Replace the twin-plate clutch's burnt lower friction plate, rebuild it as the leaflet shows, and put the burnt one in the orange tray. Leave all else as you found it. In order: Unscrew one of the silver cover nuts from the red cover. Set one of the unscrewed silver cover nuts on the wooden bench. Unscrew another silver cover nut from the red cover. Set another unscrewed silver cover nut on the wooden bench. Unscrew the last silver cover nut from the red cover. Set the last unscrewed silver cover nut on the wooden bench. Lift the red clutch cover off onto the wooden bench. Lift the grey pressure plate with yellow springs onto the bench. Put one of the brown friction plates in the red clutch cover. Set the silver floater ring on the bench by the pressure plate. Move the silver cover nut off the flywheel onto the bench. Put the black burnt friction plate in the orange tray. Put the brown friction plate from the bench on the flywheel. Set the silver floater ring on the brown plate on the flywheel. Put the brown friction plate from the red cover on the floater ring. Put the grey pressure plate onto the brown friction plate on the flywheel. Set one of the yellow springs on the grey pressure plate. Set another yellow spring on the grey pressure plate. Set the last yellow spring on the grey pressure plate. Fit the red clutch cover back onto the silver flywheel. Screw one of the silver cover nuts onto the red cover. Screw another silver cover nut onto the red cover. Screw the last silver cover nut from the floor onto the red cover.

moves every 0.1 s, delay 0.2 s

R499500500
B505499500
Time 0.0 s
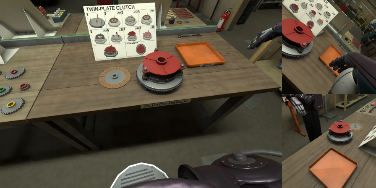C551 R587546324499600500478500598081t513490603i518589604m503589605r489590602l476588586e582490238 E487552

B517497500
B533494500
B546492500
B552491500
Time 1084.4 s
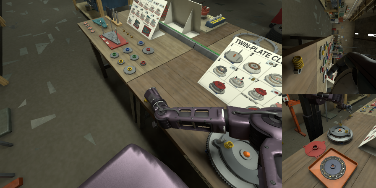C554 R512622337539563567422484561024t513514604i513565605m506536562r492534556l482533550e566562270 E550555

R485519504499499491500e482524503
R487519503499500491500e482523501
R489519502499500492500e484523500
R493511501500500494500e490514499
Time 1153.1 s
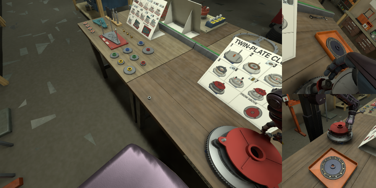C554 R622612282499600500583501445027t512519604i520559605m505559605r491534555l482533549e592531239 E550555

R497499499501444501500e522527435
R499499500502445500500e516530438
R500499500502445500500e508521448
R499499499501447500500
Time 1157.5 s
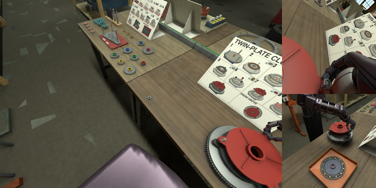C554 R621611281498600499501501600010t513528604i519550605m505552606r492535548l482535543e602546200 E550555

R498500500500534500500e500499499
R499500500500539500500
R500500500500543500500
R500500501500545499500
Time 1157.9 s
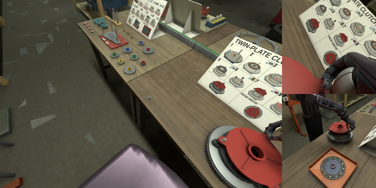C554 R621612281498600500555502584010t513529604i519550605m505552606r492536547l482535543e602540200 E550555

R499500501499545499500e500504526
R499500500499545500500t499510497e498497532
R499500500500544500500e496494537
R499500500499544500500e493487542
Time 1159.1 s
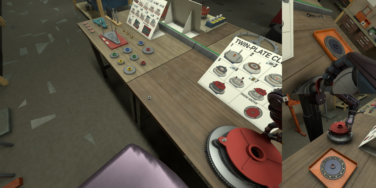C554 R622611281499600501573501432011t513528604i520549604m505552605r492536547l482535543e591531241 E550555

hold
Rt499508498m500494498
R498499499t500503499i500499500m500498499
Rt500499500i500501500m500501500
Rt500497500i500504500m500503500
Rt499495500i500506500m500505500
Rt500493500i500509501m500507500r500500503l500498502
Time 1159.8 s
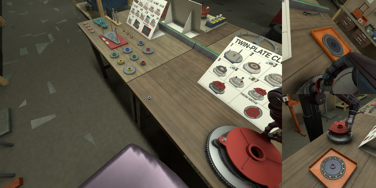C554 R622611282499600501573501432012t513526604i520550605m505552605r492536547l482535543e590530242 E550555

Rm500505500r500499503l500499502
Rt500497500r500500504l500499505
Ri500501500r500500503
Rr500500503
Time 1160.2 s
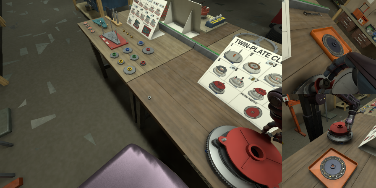C554 R622611282499600501573501432027t513520604i520559605m505559605r492535549l482534545e591530242 E550555

hold
Rr500500502l500500501
Rr500499503l501499502
hold
hold
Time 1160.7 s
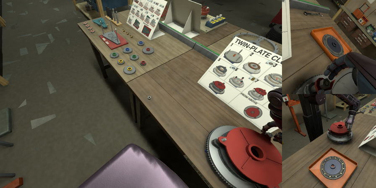C554 R622611282499600501573501432028t512519604i520560605m505560605r492535554l482533549e591531242 E550555

R499499500500478500500
R499500499500456500500
R498500498501446500500e517494457
R497500499501446500500e523512445
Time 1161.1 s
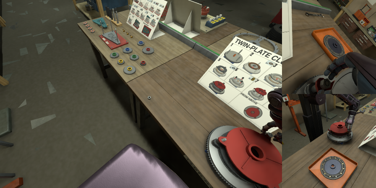C554 R622611281499600500585501448028t512519604i520560605m505560605r492534556l482533550e592528236 E550555

R498500501501445500500e524527437
R499499501501444500500e519532436
R500499499501445500500e510523445
R499499499501447500500e504515456
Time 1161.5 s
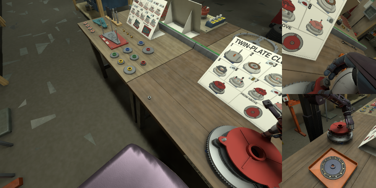C554 R621611282498600500599502514029t512519604i520560605m505560605r492534556l482533550e599532220 E550555

R499499500501453500500
R499499500501460501500
R499500500501463501500
R500499500501466500500
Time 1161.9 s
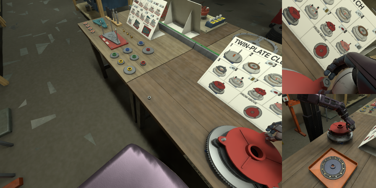C554 R621612282499600499558502581029t512519604i520560605m505560605r492534556l482533550e602539202 E550555

R501499500501468500500
R500499500501468500500
R499500499501463500500
R498499499501456500500
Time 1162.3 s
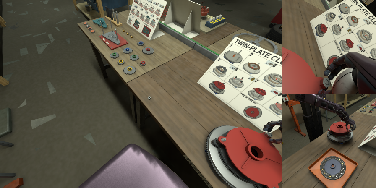C554 R622612281498600499514501599028t512519604i520560605m505560605r492534556l482533550e602543200 E550555

R498499500501450500500
R498500501501447500500
R498500501501453500500
R497499501500473500500
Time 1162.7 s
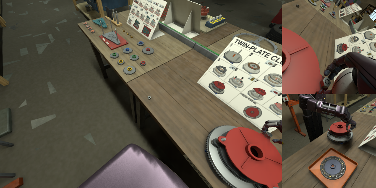C554 R622611281499600499453500588028t512519604i520560605m505560605r492534556l482533550e602554209 E550555

R498499500
hold
hold
hold
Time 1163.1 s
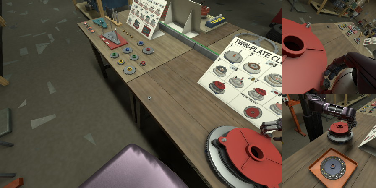C554 R621611281498600499427499568028t512519604i520560605m505560605r492534556l482533550e601556216 E550555

hold
hold
R499500500
hold
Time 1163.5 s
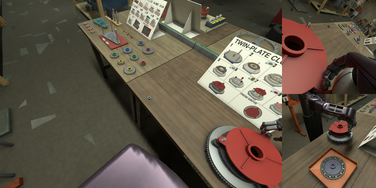C554 R621611281499600499427500568028t512519604i520560605m505560605r492534556l482533550e601556216 E550555

hold
R498499501500499500500
hold
Rt500504500i500496500m500496500
Rt500505500i500495500m500494500
Rt500505500i500495500
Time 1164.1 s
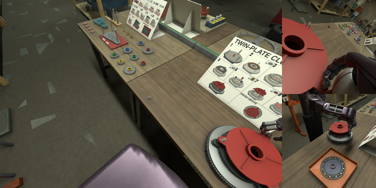C554 R621612281499600499426500568028t512519604i520560605m505560605r492534556l482533550e601556217 E550555

Rt500504500i500495500m500494500
Rt500504500i500495500
Rt500504500
Rt500502499i500499499m500498498
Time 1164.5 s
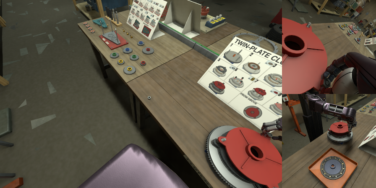C554 R621612281499600499426500568017t513524604i520554605m505554606r492534556l482533550e601556217 E550555

Rt501507498i500497499m500496498r500500498l500500498
Rt501512496i499495498m500493497
Rr500500497
R499499500t501511496i499494498m499492497l501500498
Rr500500498
Rr500500498l501500498
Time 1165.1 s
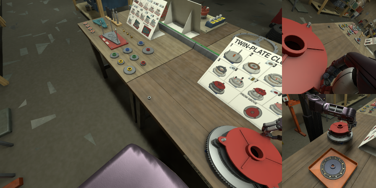C554 R621612281499600499426500568011t513528604i520550605m506552605r492534553l482533548e601556217 E550555

Rr500500498l500500498
R499499500500507500500e502495493
R499499500500523500500t500511497r500500498l500500498
R499499500499537499500
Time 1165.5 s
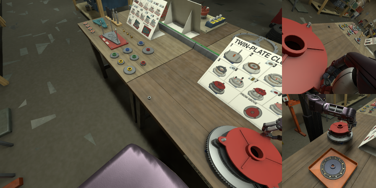C554 R621612281498600499428500570011t513527604i520550605m505551605r492534551l483533546e601555216 E550555

R499499499499544499500r500500498l500501498
R499499500500544500500e501481469
R499499500500542500500
R498499501500541499500r499501499l500501499
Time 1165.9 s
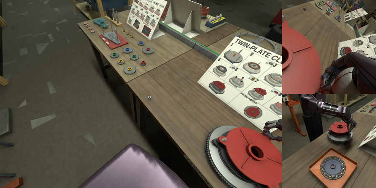C554 R621611281498600498477501597011t513528604i520550605m505552605r492534549l482533544e602550202 E550555

R498499500500538499500
R498499500501534500500e498480501
R498500500500535501500e500499499
R498500501500539500500i499496499r500501499l500501500e501510501
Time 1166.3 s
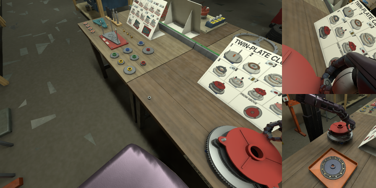C554 R621611281499600499529501596010t513528604i520550605m505552605r491535548l482534543e602539200 E550555

R499500501500544499500e501509509
R499499501500545499500
R499499501500545500500
R500500501499545500500e499499532
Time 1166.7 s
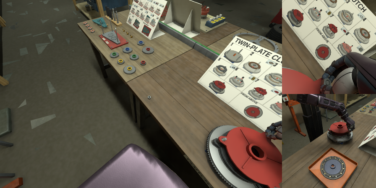C554 R621610282498600500571501570010t513528604i520550605m505552605r491535547l482535543e602540202 E550555

R500500501499545500500e497492539
R499500501499545500500e492482545
R499500500499544500500e487477548
R499500500499544499500e483477549
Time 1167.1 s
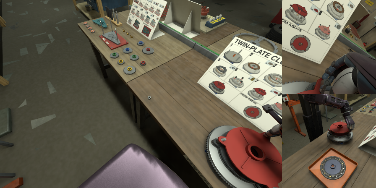C554 R621612282498600501599502514010t513528604i520549605m505552605r491535547l482535543e602542214 E550555

R499500500499544500500e480482549
R500500500499544500500e478487547
R500499500499536500500e481494537
R499499500499520499500e489498520
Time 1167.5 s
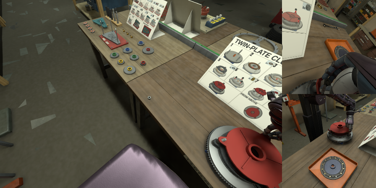C554 R622611282499600501584501446010t513528604i520549605m505551605r491535547l482535543e593531237 E550555

hold
R499500500500501500500
hold
hold
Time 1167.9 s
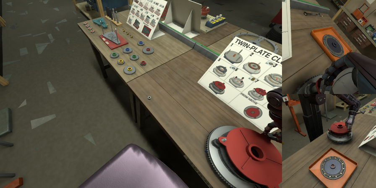C554 R622612282500600500573501432010t512528604i520549605m505551605r491535547l482535543e591531243 E550555

Rt500509497i500498499m500494498r500501500
Rt500503499i500499500m500498499r500501500
Rt500499500i500501500m500501500r500499500
Rt500497500i500503500m500503500r500499500
Rt500495500i500505500m500505500
Rt500492500i500509500m500507500r500499502l500500502
Rt500495501r500499505l500498504
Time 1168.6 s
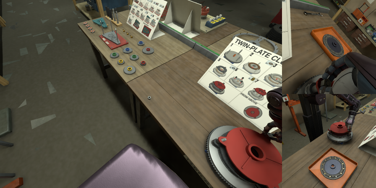C554 R622612282499600500573501432017t512524604i520552605m505555605r492535547l482535543e591531243 E550555

Rl500499503
Rt500499500l501498504
Rr500500502
hold
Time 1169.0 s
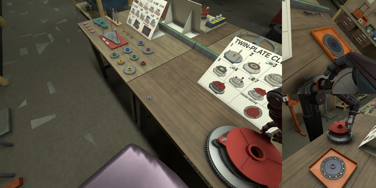C554 R622612282499600500573501432028t512519605i520559605m505560606r492534552l482534547e591531243 E550555

Rr500500502l500500502
hold
Rr500500502
hold
hold
R498498499
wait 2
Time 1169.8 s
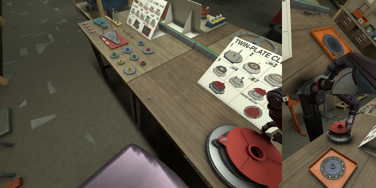C554 R622612282499600500573501432029t512519604i520559605m505560606r492534555l482533550e591531243 E550555

hold
R499499500500478500500
R499499500500456500500
R497499498501445500500e517493457
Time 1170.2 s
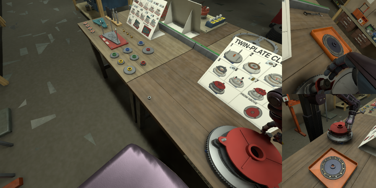C554 R622612282499600500573501432029t512519604i520559605m505560606r492534555l482533550e591531242 E550555

R497500498501444501500e524511443
R498500500501445501500e524526435
R500499500501445500500e518531437
R499499500501445500500e511527443
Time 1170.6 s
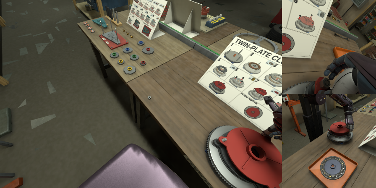C554 R621611281498600500600502504029t512519604i520559605m505560606r492534555l482533550e599532220 E550555

R499498499502446500500e505516455
R499499499501452500500
R499500499501459500500
R499500500501464501500
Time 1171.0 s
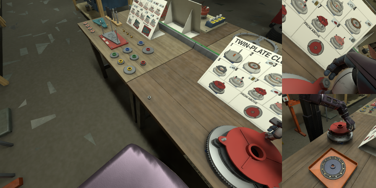C554 R621611281498600499569502572029t512519604i520559605m505560606r492534555l482533550e601539203 E550555

R500499500501466501500
R500499500501467500500
R499500500501467500500
R498500500500464500500
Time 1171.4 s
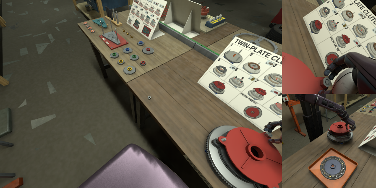C554 R621611281498600499531502595029t512519604i520559605m505560606r492534555l482533550e601538201 E550555

R498500500500457500500
R498500500501450500500
R498500500502446500500
R498499500501452500500
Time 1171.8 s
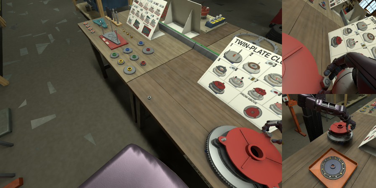C554 R621612281498600498471501596029t512519604i520559605m505560606r492534555l482533550e602552205 E550555

R497499501500473500500e497503529
hold
R499499499
R499499499500500500500
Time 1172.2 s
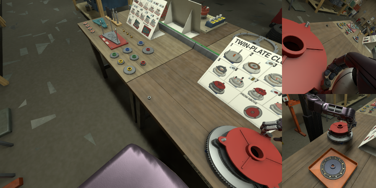C554 R621611281498600499427499568029t512519604i520559605m505560606r492534555l482533550e601554216 E550555

hold
Rt501504500i500498501m500496500
Rt501505500i500491501m500494500
Ri500493500
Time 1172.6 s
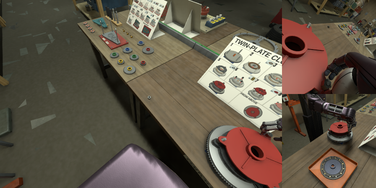C554 R621611281498600499427499568029t512519604i520559605m505560606r492534555l482533550e601554216 E550555

Rt500504500i500494500m500494500
Rt500504500m500495500
Ri500498500
Rt500500499m500498499
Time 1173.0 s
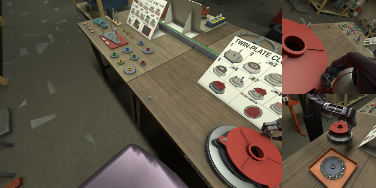C554 R621611281498600499427499568015t513524604i520551606m505553606r492534555l482533550e601554216 E550555

Rt500505499i499496499m500496498r500500499l500500499
Rt501510497i499494498m500494497r500500497l500500498
Rt501512497i499494498m500493497l501500498
Rt500509497i499496498l501500498
Rt500507498i500496499r500500498l501500498
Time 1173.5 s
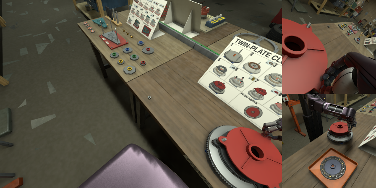C554 R621611281498600499427499568010t513527604i519548605m505552605r492534553l482533549e601554216 E550555

R499499500r500500498l500500498
Rr500500498l500500498
Rr500500498l500500498
hold
R499499500500506499500i499497499r500500498l500501498
R499499500499522499500
R499499500499537499500
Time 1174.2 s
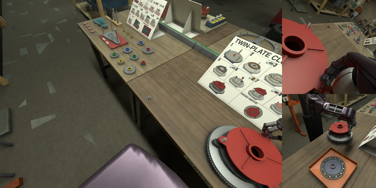C554 R621611281498600499427499569010t513527604i520548605m505552605r492534550l482533545e601554215 E550555

R499499499500543500500t501510497i499496498m500493497r500501499l500501499e502485462
R499499499500544500500t501511497i499495498m500492497
R499500500500543500500
R498500500500541499500m499491496r499501499
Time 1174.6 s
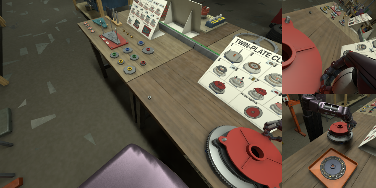C554 R621611281498600498469501595010t513528604i520548605m505552606r492534548l482534543e602549202 E550555

R498499500500537500500
R498500500500534500500r500501499e498478502
R498500500500534500500e500497500
R498500500500538500500
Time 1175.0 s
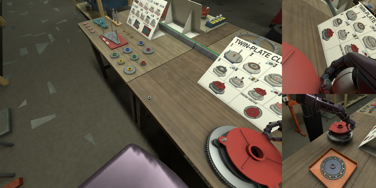C554 R621612281498600499518502598009t514528604i520548605m505552606r491535547l482535543e602541200 E550555

R500500500500543499500t500509497m500491497
R499500500500544499500t500508497
R499500500500545499500
R499500500499545500500m500492497e499498530
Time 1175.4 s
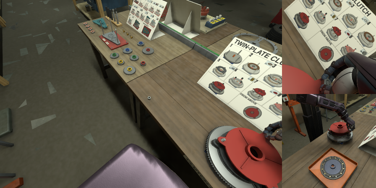C554 R621612282498600500565502576009t514529604i520548605m505552605r492536547l482535543e602542201 E550555

R499500500499544500500e496490538
R499500500499544500500t500510497m499491496e492482544
R499500499499545500500e488478549
R499500499498545500500t500511497e484477551
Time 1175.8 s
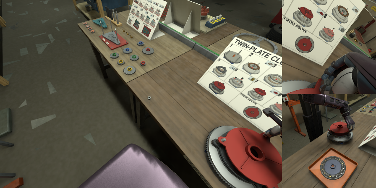C554 R621611282498600501599502516009t513528604i520547605m506552606r492536547l482535543e601539217 E550555

R499500499498544499500m500492497e480481549
R499500499499544499500e477487547
R498499499500537500500e480493537
R498499500500521500500e489498521
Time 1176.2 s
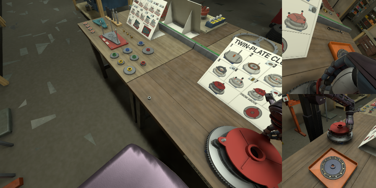C554 R622612282499600500589501454009t514528604i520547605m505551605r492536547l482535543e593531237 E550555

hold
Rt499509497i499497499m500494497
Rt499508497
Rt499507498i499498499m499495498
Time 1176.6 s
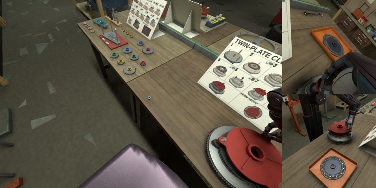C554 R622612282499600501573501432009t514528604i520547605m505551606r492536547l482535543e590531242 E550555

Rt500503499i500499499m499498499
Rt500499500i500501500m500501500
Rt500497500i500503500m501503500
Rt500495500i500504500m500504500
R498499500500500500500t499492500i500511500m500508500r500500502l500500502
Rt499495500i500511500m500506500r500499503l500499502
